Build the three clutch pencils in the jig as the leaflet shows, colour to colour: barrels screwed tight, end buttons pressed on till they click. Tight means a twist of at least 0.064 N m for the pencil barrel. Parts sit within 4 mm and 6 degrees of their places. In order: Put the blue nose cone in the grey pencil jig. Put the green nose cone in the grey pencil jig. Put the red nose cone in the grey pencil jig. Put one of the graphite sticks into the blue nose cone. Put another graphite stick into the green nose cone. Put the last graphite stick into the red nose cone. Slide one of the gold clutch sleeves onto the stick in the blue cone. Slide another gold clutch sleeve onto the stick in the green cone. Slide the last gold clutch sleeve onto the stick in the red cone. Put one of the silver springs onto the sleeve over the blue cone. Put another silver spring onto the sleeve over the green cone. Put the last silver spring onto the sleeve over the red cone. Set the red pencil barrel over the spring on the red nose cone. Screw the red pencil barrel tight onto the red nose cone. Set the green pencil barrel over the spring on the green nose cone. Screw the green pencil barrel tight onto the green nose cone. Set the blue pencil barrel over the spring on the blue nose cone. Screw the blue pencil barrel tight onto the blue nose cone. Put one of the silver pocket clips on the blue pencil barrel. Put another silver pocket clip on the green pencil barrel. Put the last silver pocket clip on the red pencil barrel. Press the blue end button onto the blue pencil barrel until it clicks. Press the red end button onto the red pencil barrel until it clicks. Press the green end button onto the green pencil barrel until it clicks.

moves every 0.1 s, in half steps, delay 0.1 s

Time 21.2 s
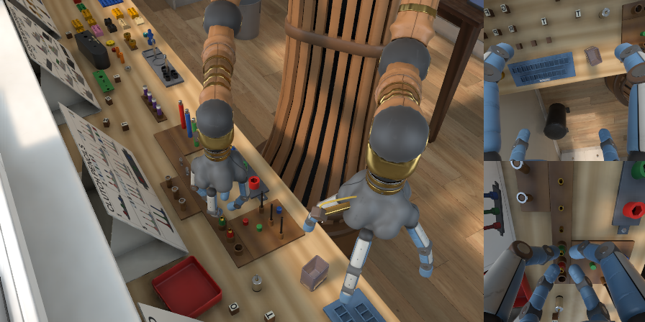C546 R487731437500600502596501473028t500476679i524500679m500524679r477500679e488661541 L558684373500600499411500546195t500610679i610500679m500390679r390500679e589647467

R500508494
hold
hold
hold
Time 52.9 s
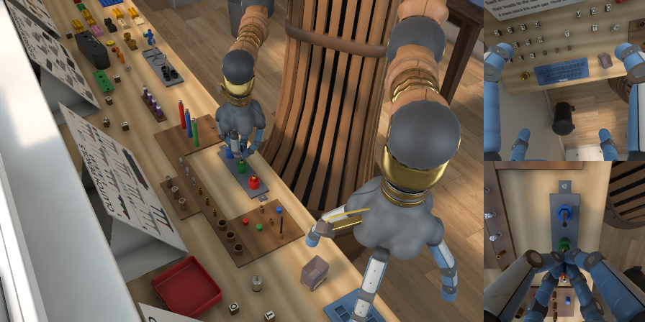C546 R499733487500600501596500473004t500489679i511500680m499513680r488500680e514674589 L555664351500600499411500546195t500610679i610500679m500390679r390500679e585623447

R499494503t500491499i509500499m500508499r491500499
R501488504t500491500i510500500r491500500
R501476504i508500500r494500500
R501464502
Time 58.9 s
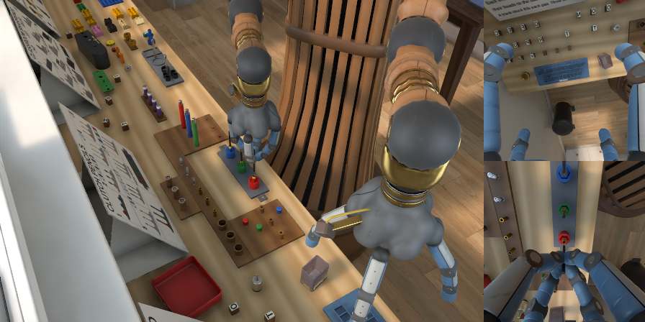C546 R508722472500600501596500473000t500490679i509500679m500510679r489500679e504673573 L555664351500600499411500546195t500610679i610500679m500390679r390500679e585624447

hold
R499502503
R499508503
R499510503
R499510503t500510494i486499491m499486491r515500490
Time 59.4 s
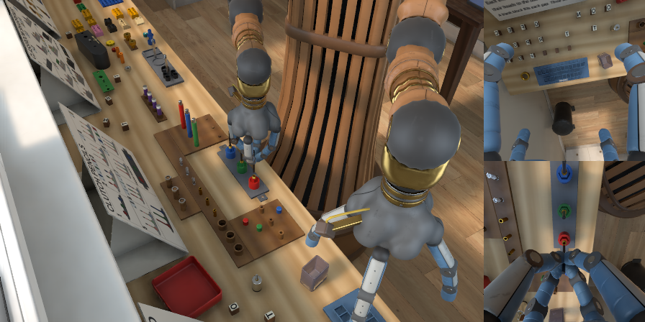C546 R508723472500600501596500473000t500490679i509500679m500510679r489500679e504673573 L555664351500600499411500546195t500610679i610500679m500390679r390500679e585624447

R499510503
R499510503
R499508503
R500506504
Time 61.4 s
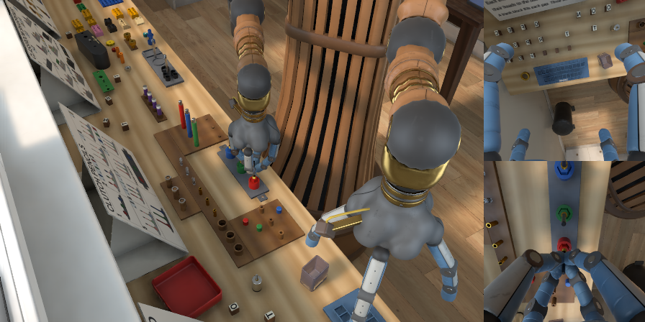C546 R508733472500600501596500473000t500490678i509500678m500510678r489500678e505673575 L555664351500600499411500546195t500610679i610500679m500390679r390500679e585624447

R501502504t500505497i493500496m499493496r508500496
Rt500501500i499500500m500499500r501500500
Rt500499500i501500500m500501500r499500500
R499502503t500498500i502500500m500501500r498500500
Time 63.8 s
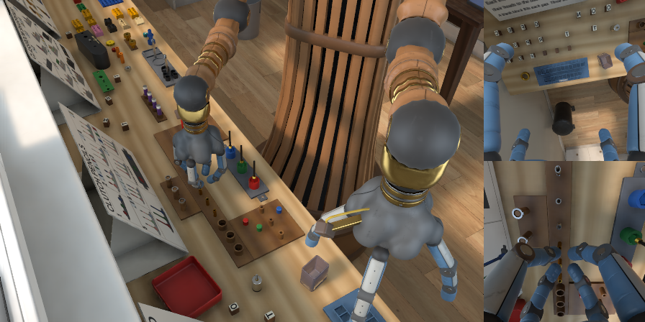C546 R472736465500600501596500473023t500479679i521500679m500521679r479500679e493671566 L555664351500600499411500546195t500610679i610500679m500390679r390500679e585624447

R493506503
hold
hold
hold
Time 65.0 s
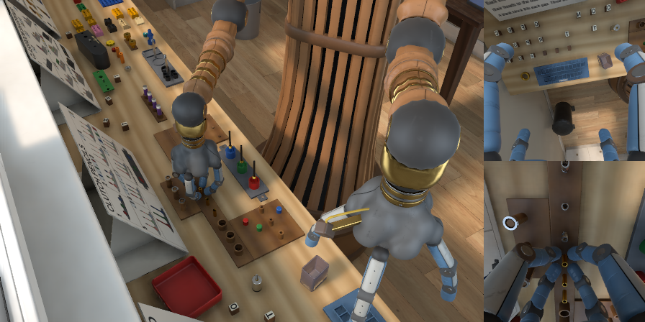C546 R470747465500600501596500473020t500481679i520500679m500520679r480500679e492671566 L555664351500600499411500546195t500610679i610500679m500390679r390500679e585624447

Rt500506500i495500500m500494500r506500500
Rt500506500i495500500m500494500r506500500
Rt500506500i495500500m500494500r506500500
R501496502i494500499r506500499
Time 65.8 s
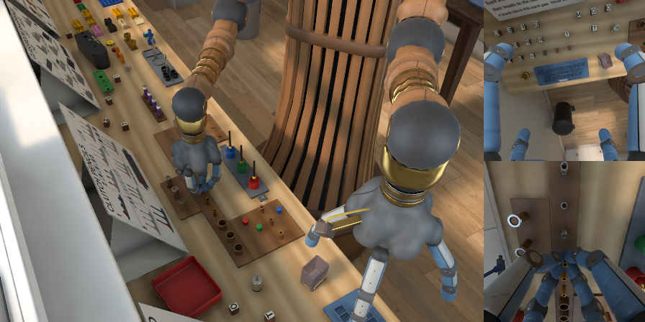C546 R471741465500600501596500473004t500489679i512500679m500513680r488500679e493671567 L555664351500600499411500546195t500610679i610500679m500390679r390500679e585624447

R515454529
R522452547t500511494i486500491
R532450567r515501491
R540450579
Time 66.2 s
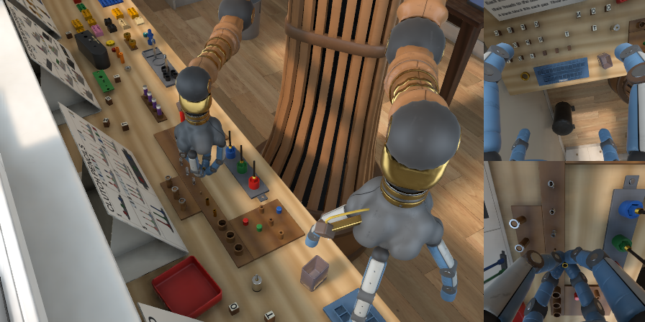C546 R475731475500600500596500473003t500490679i512500678m500513680r489499679e500673575 L555664351500600499411500546195t500610679i610500679m500390679r390500679e585624447

R542454583
R539458581
R537464576
R535474570
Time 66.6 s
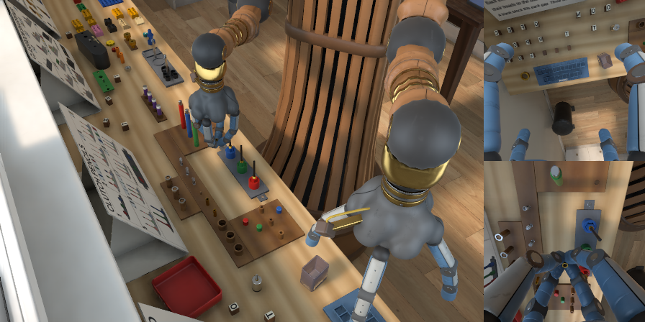C546 R483722490500600500596500473003t500490679i512500678m500513680r489500679e511675586 L555664351500600499411500546195t500610679i610500679m500390679r390500679e585624447

R532486561
R527496548
R518506530
R511512517
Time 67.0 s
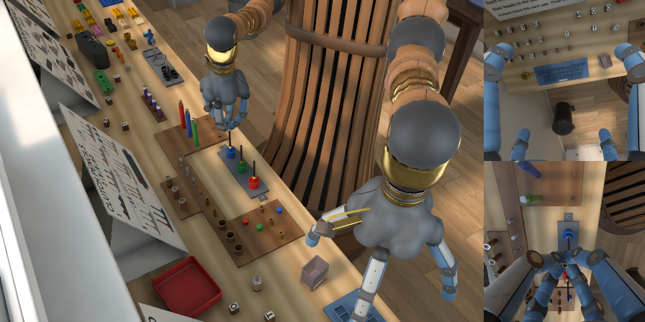C546 R490720502500600500596500473003t500490679i512500678m500513680r489500679e522674597 L555664351500600499411500546195t500610679i610500679m500390679r390500679e585623447

hold
Ri486500492m499482490r515502492
hold
hold
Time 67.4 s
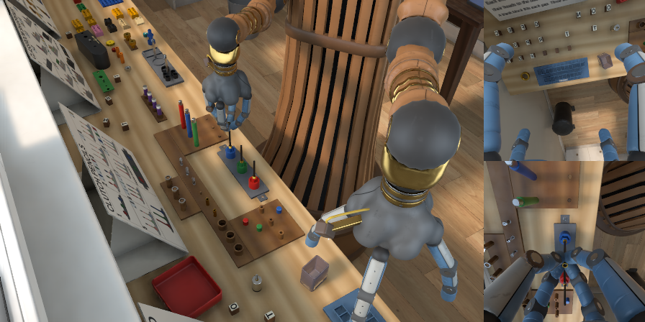C546 R490721503500600501596500473003t500490679i512500678m500513680r489500679e523674598 L555664351500600499411500546195t500610679i610500679m500390679r390500679e585623447

R499502503
R498508501
R498508501
R500506500
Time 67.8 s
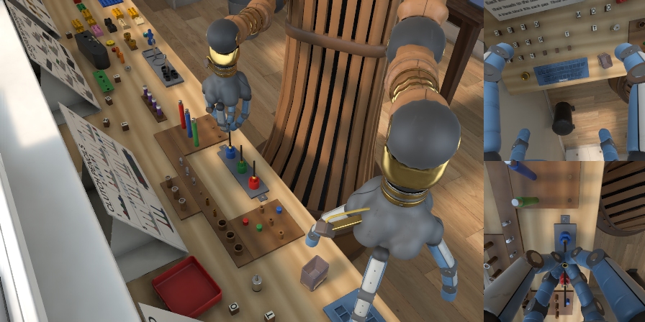C546 R490722502500600501596500473003t500490679i512500678m500513680r489500679e523674598 L555664351500600499411500546195t500610679i610500679m500390679r390500679e585624447

R501506502
R501506502i486501492r515503491
R499506503
R499508503
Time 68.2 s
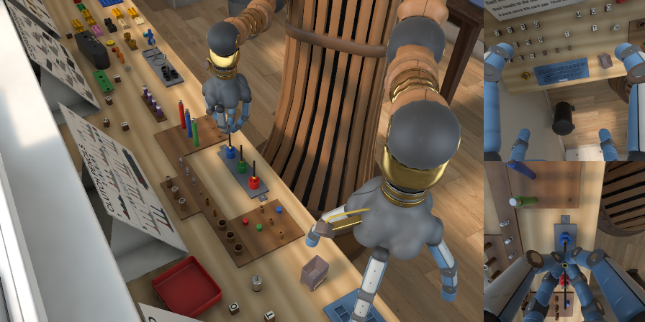C546 R490724502500600501596500473003t500490679i512501679m500513680r489500679e523673598 L555664351500600499411500546195t500610679i610500679m500390679r390500679e585624447

R501510502
R501510502
R501510502
R499510503
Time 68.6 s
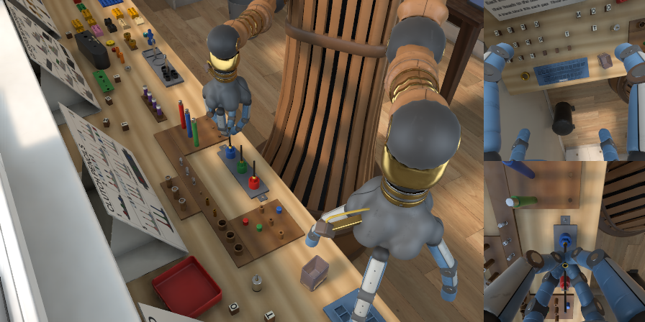C546 R490726502500600501596500473003t500490679i512501679m500513680r489500679e523673598 L555664351500600499411500546195t500610679i610500679m500390679r390500679e585624447

R500510504
R501508504
R501508502
R500510500
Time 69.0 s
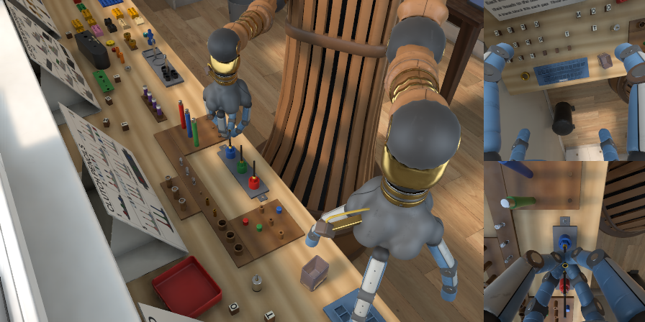C546 R491728502500600501596500473003t500490679i512501679m500513680r489500679e523673599 L555664351500600499411500546195t500610679i610500679m500390679r390500679e585624447

R498512501
R499510503
R501510504
R501510504
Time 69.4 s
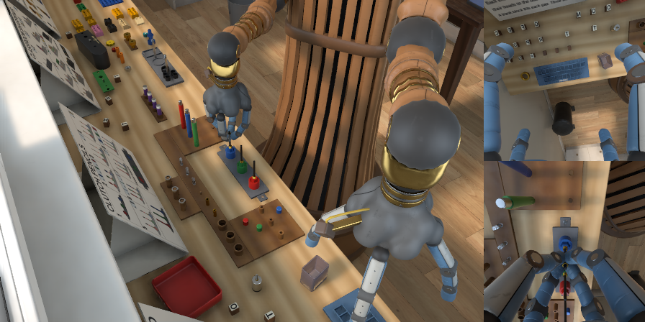C546 R490731502500600501596500473003t500490679i512501679m500513680r489500679e523673599 L555664351500600499411500546195t500610679i610500679m500390679r390500679e585624447

R501510502
R499508503
R499508503
R501510502
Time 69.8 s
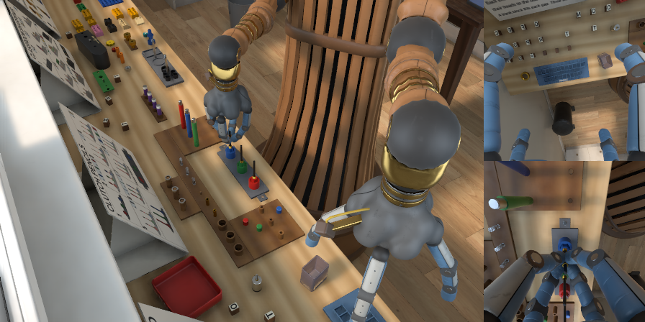C546 R491733502500600501596500473003t500490679i512501679m500513680r489500679e524673600 L555664351500600499411500546195t500610679i610500679m500390679r390500679e585624447

R501510502m499481489
R499510503
R499510503
R498510501
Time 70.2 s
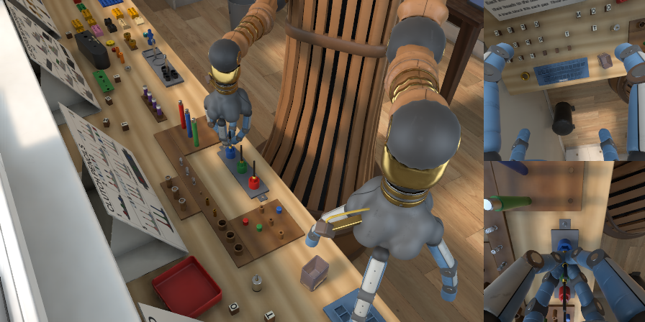C546 R491735502500600501596500473003t500490679i512501679m500513680r489500679e524673600 L555664351500600499411500546195t500610679i610500679m500390679r390500679e585624447

R498508501
R499506503
R500506504
hold
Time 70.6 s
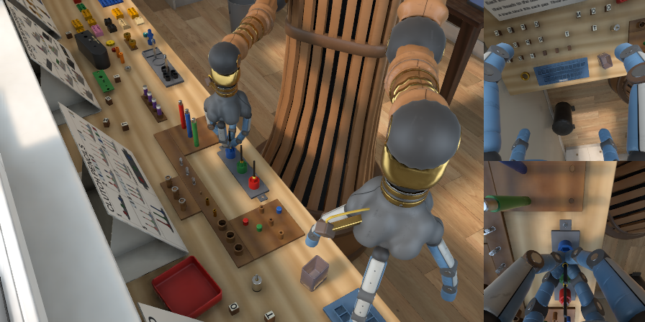C546 R490737502500600501596500473003t500490679i512501679m500513680r489500679e524673600 L555664351500600499411500546195t500610679i610500679m500390679r390500679e585624447

hold
hold
R501504502t500505497i493500496m499490494r508502495
Rt500499500i499500500m500499500r501500500
Ri501500500m500501500r499500500
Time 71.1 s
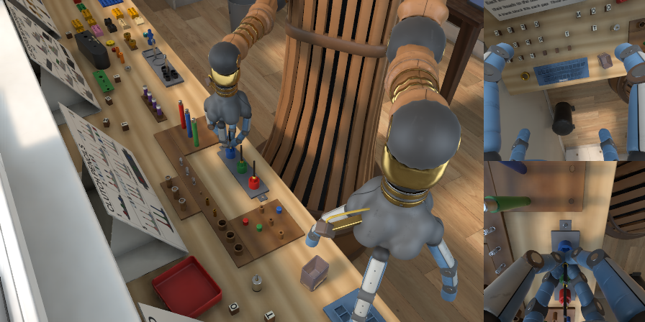C546 R490737502500600501596500473003t500490679i512501679m500513680r489500679e524673600 L555664351500600499411500546195t500610679i610500679m500390679r390500679e585623447

Rt500498500i502500500m500502500r498500500
Ri502500499m500502499r498500499
R499496503t500497500i503500500m500502500r497500500
R501478502t500491500i508500500m500507499r492500500
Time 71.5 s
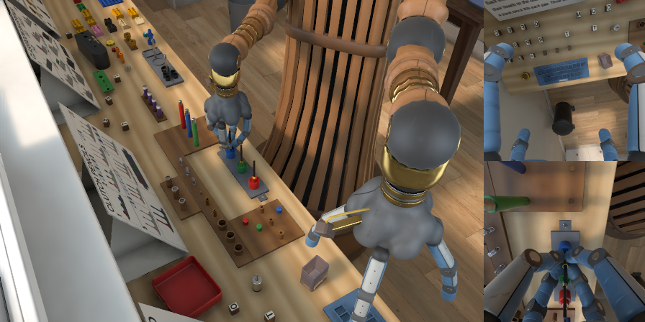C546 R491738502500600501596500473008t500488679i514501679m500515680r486500679e524673600 L555664351500600499411500546195t500610679i610500679m500390679r390500679e585624447

R501460502m500506499r493500500
R499444503i504499500m500504499e494502485
R498436501r498500500e493502481
R499444496
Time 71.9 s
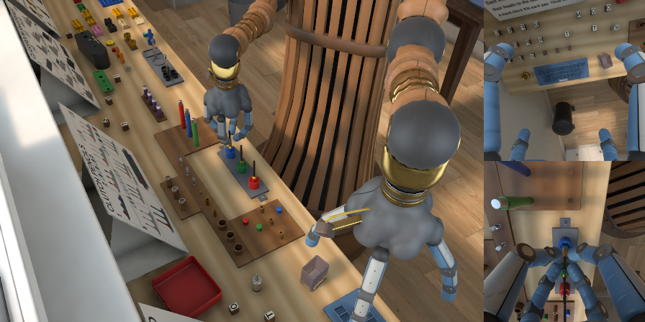C546 R490728502500600501596500473022t500479679i521500679m500521679r479500679e524673599 L555664351500600499411500546195t500610679i610500679m500390679r390500679e585624447

R496462491
R490480467
R482496441
R474510420
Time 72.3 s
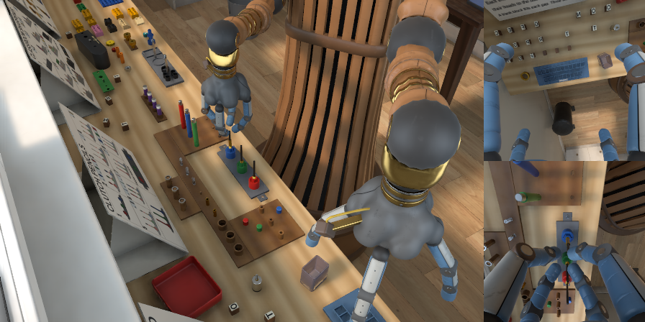C546 R489721497499600501596501473022t500479679i521500679m500521679r479500679e516674591 L555664351500600499411500546195t500610679i610500679m500390679r390500679e585623447

R470520409
R470528404
R472534404
R474536409
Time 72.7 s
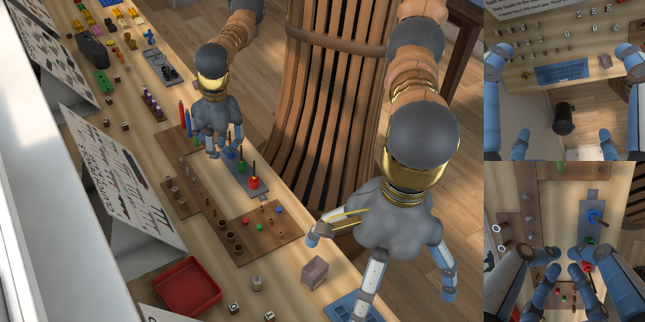C546 R483726479499600502596501473022t500479679i520500679m500521679r479500679e504674578 L555664351500600499411500546195t500610679i610500679m500390679r390500679e585624447

R477534417
R481530432
R485528450
R488524468
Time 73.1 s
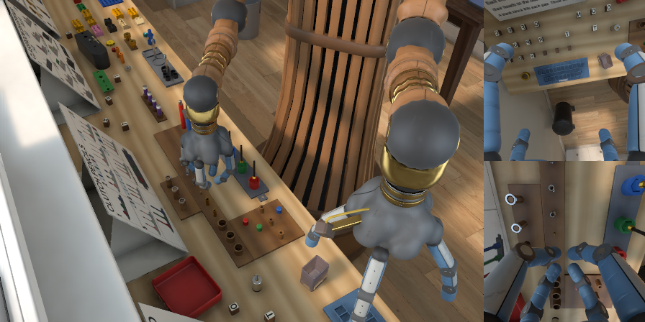C546 R477734459500600502596501473022t500479679i520500679m500521679r479500679e490669560 L555664351500600499411500546195t500610679i610500679m500390679r390500679e585624447

R494518483
R498510494
hold
hold
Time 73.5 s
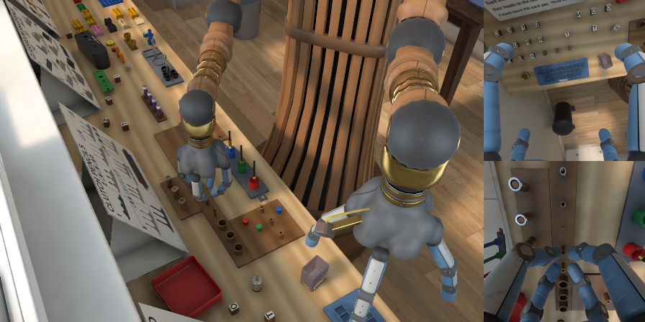C546 R476738455500600502596501473022t500479679i520500679m500521679r479500679e489668558 L555664351500600499411500546195t500610679i610500679m500390679r390500679e585624447

hold
R499512503
R499526503
R499534503
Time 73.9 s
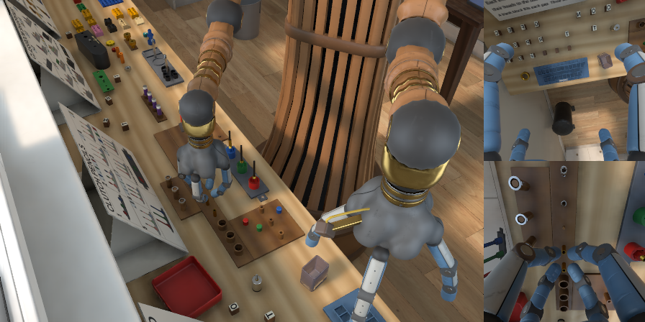C546 R476739455500600501596500473022t500479679i520500679m500521679r479500679e489668558 L555664351500600499411500546195t500610679i610500679m500390679r390500679e585624447

R498534501
R498528501
R499518503t500504499i498500500m500497500r503500500
R499508503t500506499i496500500m500495500r505500500
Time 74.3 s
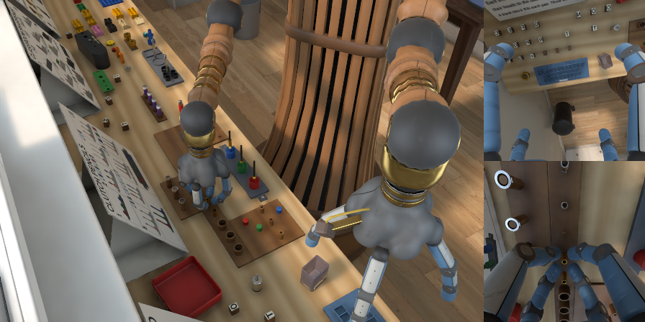C546 R476747455500600501596500473022t500479679i520500679m500521679r479500679e489668558 L555664351500600499411500546195t500610679i610500679m500390679r390500679e585624447

R499502503t500506500i495500500r505500500
R499500503t500504500i495500500m500494500r506500500
Rt500504500i495500500m500494500r506500500
Rt500505500i495500500m500494500r506500500
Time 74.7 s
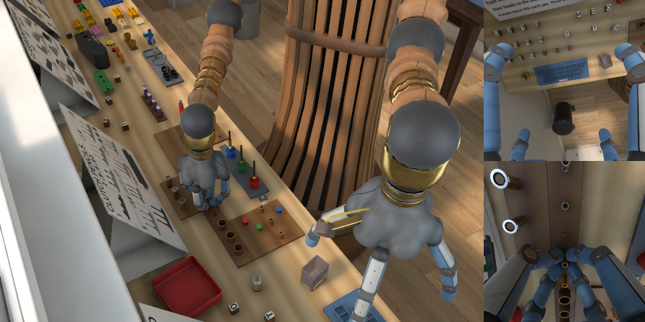C546 R476748455500600501596500473010t500486679i516500679m500515679r485500679e489668558 L555664351500600499411500546195t500610679i610500679m500390679r390500679e585624447

R501496502t500505500i495500500m500494499r506500499
R501482502t500501499i498500499m500497498r503500498
R501468502t500504497i493500495m500491495r508500495
R501460504t500508495i487500492m500486492r513500492
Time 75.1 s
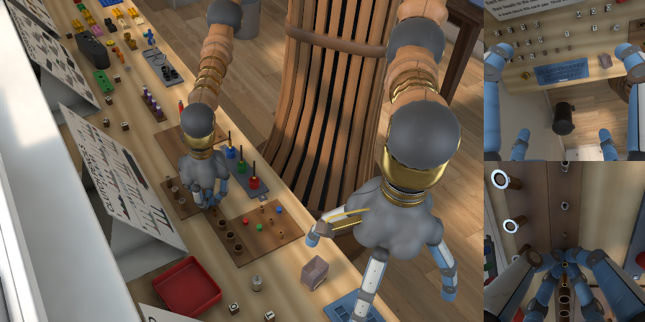C546 R476746455500600501596500473006t500488680i514500680m500513680r488500680e489668558 L555664351500600499411500546195t500610679i610500679m500390679r390500679e585624447

R506456511t500510493i484500490m499484490r516500490
R516452524t500510494i485500492r515501491
R528448541
R540446555t500509495i486500492
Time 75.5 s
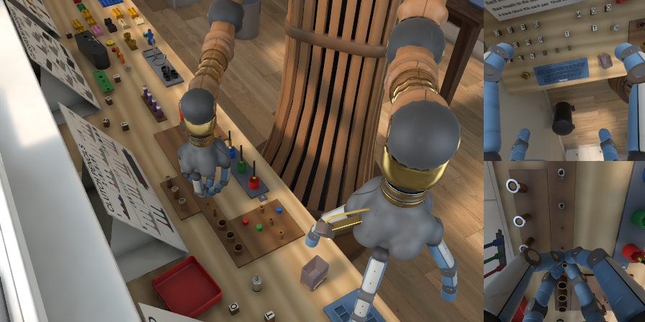C546 R477737457500600500596500473003t500489678i512500678m500512679r489499679e491669561 L555664351500600499411500546195t500610679i610500679m500390679r390500679e585624447

R547446563
R552450570
R551456573
R548466570
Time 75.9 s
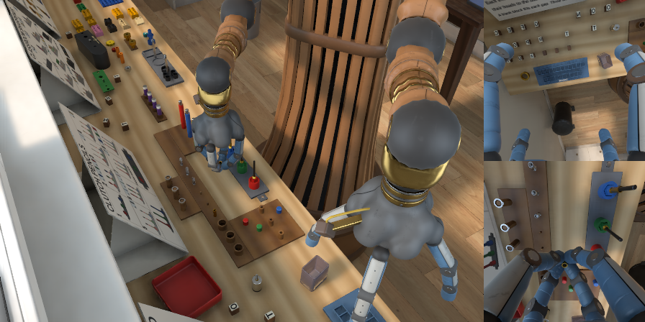C546 R487725470500600500596500473004t500488678i512500679m500511679r489499679e500673572 L555664351500600499411500546195t500610679i610500679m500390679r390500679e585624447

R543474563
R537486552
R531496542
R519506527
